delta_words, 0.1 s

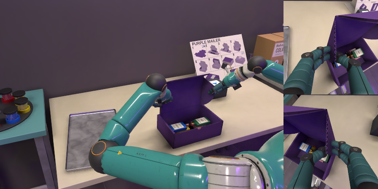R 322 540 1011, -58 72 38, 67 16 72, 0, tips 0 -7 145, 12 9 145, -12 8 146. L 82 541 916, 15 72 68, 99 -16 -5, 0, tips 0 8 145, 12 -7 147, -12 -8 147. Base. Camera 713, 0 48 88, 100 1 0

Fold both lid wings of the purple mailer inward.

R left 13 down 5 near 12 tipnear 4 cw 12 tipleft 7t500510495i500494498m500488495 L right 19 down 6 away 1 tipaway 2 ccw 12 tipright 8 open 1t500487494i500508497m500512496 B500500500
